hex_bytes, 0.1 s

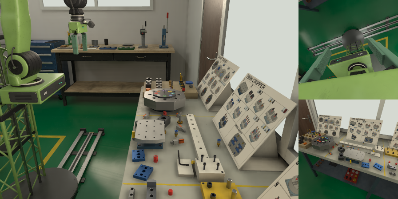R -354 173 1189, 0 100 0, -13 0 -99, 104. Camera 535, 0 35 94, 100 0 0

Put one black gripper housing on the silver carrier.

800800879800800800000
